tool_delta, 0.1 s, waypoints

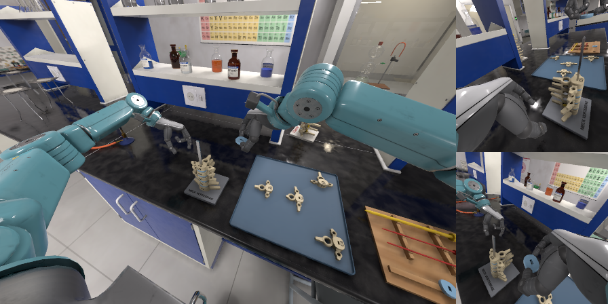R 36 253 345, -44 90 -2, -2 1 100, 18, tips 17 23 107, 17 69 108, 6 45 63. L -189 385 488, 24 88 -40, -85 0 -52, 28, tips 15 -17 124, 15 -77 125, 6 -43 74. Base. Head 23 40. Camera 528, 0 64 77, 100 0 0

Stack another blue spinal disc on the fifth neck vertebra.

R598556557521501454485t500504499i501494498m500500500 L501500500500501501501t501500500i500501500m500500500 B500500500 E499501
